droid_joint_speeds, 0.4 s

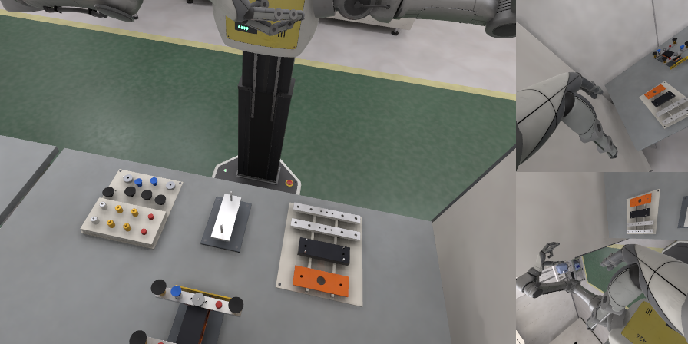R joints 86 52 -58 103 -32 55 -85, 427 82 661, -66 74 13, 30 42 -85, 104, tips 9 -10 133, 26 112 135, 6 113 135, -11 43 72. L joints -5 88 57 120 97 -104 28, 401 543 588, 0 0 -100, -100 0 0, 104, tips 9 10 133, 26 -112 135, 7 -113 135, -11 -43 71. Torso joints 891. Base. Camera 968 138 860, -59 -8 -80, -20 98 5

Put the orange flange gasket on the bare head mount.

[-0.52, 0.34, 0.07, 0.31, 1.38, -0.90, 0.40, 0.00, 0.000, 0.000, 0.000, 0.000, 0.000, 0.000, 0.000, 0.000, 0.000, 0.000, 0.000, 0.000, 0.00, 0.00, 0.00, 0.00, 0.00, 0.00, 0.00, 0.00, 0.000, 0.000, 0.000, 0.000, 0.000, 0.000, 0.000, 0.000, 0.000, 0.000, 0.000, 0.000, -0.001, 0.000, 0.000, 0.000]
